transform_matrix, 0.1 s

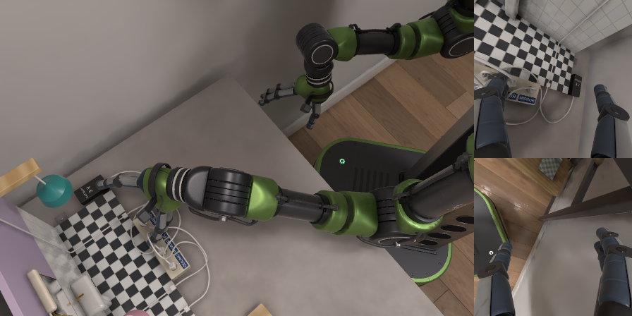R 375 -61 677, 43 18 -88, 90 -14 41, 126, tips 0 -75 146, 12 74 147, -12 74 147. L 643 324 869, 62 31 -72, 76 -45 47, 126, tips 0 75 145, 12 -73 147, -12 -78 145. Camera 379 499 1684, 9 -37 -92, -98 -20 -2
right matrix: 0.052 0.899 0.434 0.375 0.974 -0.141 0.175 -0.061 0.219 0.414 -0.884 0.677; gripper: 0.126; thumb: 0.000 -0.075 0.146; index: 0.012 0.074 0.147; middle: -0.012 0.074 0.147
left matrix: 0.182 0.760 0.624 0.643 0.837 -0.454 0.307 0.324 0.517 0.466 -0.718 0.869; gripper: 0.126; thumb: 0.000 0.075 0.145; index: 0.012 -0.073 0.147; middle: -0.012 -0.078 0.145

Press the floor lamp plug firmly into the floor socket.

right matrix: 0.053 0.899 0.434 0.375 0.974 -0.142 0.175 -0.061 0.219 0.414 -0.884 0.677
left matrix: 0.181 0.758 0.627 0.641 0.837 -0.453 0.307 0.325 0.517 0.469 -0.716 0.878; thumb: 0.000 0.076 0.145; index: 0.012 -0.074 0.147; middle: -0.012 -0.072 0.147
